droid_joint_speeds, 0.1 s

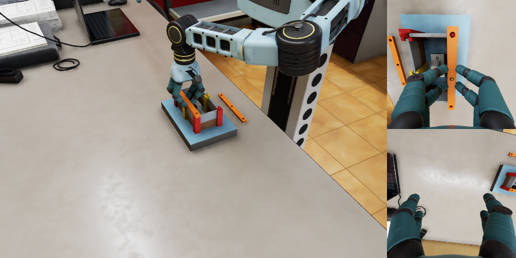R joints 102 82 -79 116 -79 109 126, 383 -360 312, 0 0 -100, 0 100 0, 112, tips 19 -66 131, 19 66 131, -19 66 131, -19 -66 131. L joints 78 21 -92 96 -102 85 65, 436 22 104, 0 0 -100, 98 -17 0, 11, tips 19 14 130, 19 -13 130, -19 -13 130, -19 14 130. Torso joints 674. Camera 869 690 680, -42 -62 -66, -82 58 -2

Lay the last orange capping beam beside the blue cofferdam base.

[0.00, 0.00, 0.00, 0.00, 0.00, 0.00, 0.00, 0.00, 0.000, 0.000, 0.000, 0.000, 0.000, 0.000, 0.000, 0.000, 0.000, 0.000, 0.000, 0.000, 0.15, -0.04, 0.13, -0.20, 0.17, 0.14, -0.19, 1.00, 0.000, 0.000, 0.000, 0.000, 0.000, 0.000, 0.000, 0.000, 0.000, 0.000, 0.000, 0.000, 0.000]
